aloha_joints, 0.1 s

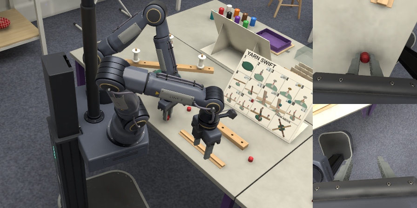R joints -3 -20 -38 106 -29 80 -31, 208 -477 313, 0 0 -100, 0 -100 0, 58. L joints -37 58 -3 114 -36 24 3, 335 -16 16, 0 0 -100, -92 -40 0, 21. Torso joints 595. Base. Camera -362 -1153 1260, 36 66 -66, 90 -43 7
[-0.638, 1.004, -0.051, 1.994, -0.633, 0.423, 0.060, 0.19, -0.057, -0.352, -0.655, 1.844, -0.509, 1.393, -0.544, 0.52, 0.595, 0.000, 0.000, 0.000]

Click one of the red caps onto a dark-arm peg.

[-0.638, 0.973, -0.038, 2.002, -0.624, 0.448, 0.054, 0.00, -0.057, -0.352, -0.655, 1.845, -0.510, 1.393, -0.543, 0.52, 0.595, 0.000, 0.000, 0.000]
